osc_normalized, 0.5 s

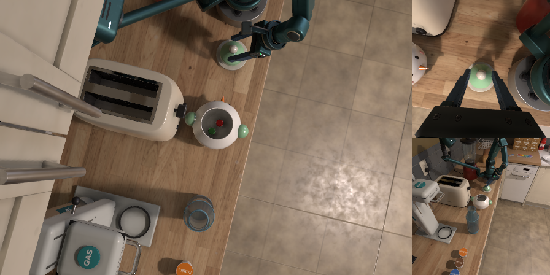R 122 -105 64, -35 -42 -84, -76 65 -1, 50. Camera 355 -339 1019, -6 4 -100, 52 86 0

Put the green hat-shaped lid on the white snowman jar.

[0.000, 0.000, 0.015, -0.002, 0.001, 0.013, 0.66]
